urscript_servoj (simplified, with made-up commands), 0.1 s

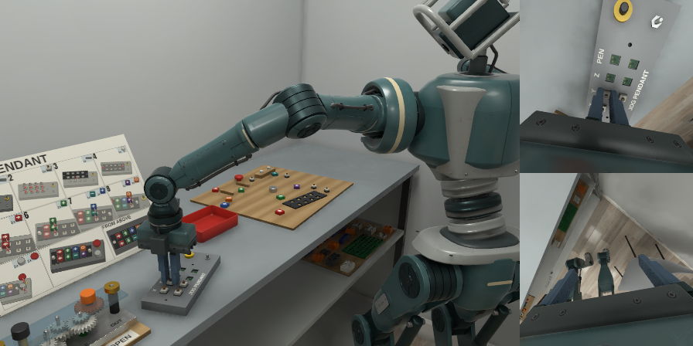R joints 74 52 -55 125 95 -114 71, 358 -212 205, 0 0 -100, 0 -100 0, 110. L joints 70 131 -117 66 -57 60 -102, -92 735 38, 0 -1 -100, -41 -91 1, 12. Torso joints 380. Base. Camera -919 695 549, 93 -17 -33, -18 -98 0
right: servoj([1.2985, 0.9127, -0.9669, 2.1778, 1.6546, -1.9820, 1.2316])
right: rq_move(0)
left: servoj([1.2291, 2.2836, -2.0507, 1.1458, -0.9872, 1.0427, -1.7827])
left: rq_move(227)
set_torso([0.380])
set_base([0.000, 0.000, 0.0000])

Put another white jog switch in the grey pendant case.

right: servoj([1.2991, 0.9109, -0.9675, 2.1779, 1.6545, -1.9828, 1.2336])
left: servoj([1.2361, 2.2789, -2.0595, 1.1401, -0.9870, 1.0397, -1.7842])
left: rq_move(255)
set_base([0.000, 0.000, -0.0001])
